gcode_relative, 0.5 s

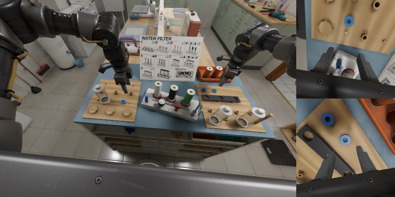R 655 -422 981, 0 0 -100, 91 -42 0, 46. L 507 153 1038, 0 -6 -100, 100 0 0, 52. Camera 124 6 1466, 59 5 -80, 9 -100 0

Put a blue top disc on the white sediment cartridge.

T2 G91 G1 X-0.6 Y43.3 Z-64.9 A3.0 B0.3 C-0.2 S46.7
